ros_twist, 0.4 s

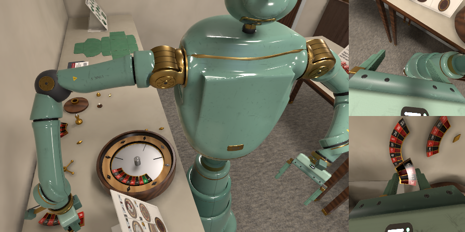R 251 -578 966, 1 0 -100, -87 -48 -1, 45. L 267 194 1026, 27 -58 -77, -90 -43 0, 110. Base. Camera 600 -306 1754, -72 13 -68, 15 99 3

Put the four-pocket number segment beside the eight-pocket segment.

right_twist: {linear: {x: -0.217, y: 0.026, z: 0.009}, angular: {x: -0.01, y: 0.00, z: 0.66}}
right_gripper: {position: 0.035}
left_twist: {linear: {x: 0.000, y: 0.000, z: 0.000}, angular: {x: 0.00, y: 0.00, z: 0.00}}
left_gripper: {position: 0.110}
cmd_vel: {linear: {x: 0.000, y: 0.000}, angular: {z: 0.000}}
